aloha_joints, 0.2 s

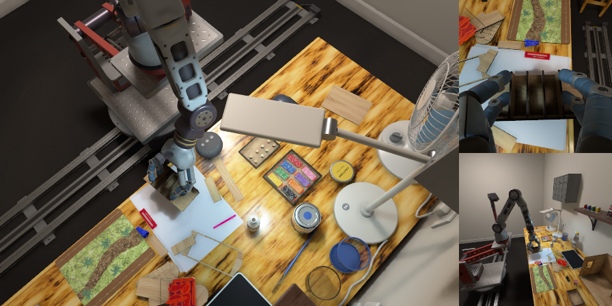R joints 15 29 136 85 -38 68, 684 -263 93, 8 -66 -75, -99 -12 0, 65, tips 18 -41 147, 18 40 146, -18 46 147, -18 -45 146. Torso joints 355. Camera 1049 -297 980, -32 23 -92, 68 73 -6
[0.265, 0.513, 2.373, 1.489, -0.662, 1.184, 0.52, 0.018, -0.041, 0.147, 0.018, 0.040, 0.146, -0.018, 0.046, 0.147, -0.018, -0.045, 0.146, 0.355]

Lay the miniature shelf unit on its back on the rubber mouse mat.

[0.307, 0.519, 2.357, 1.465, -0.651, 1.168, 0.52, 0.018, -0.041, 0.147, 0.018, 0.041, 0.146, -0.018, 0.031, 0.146, -0.018, -0.031, 0.145, 0.355]
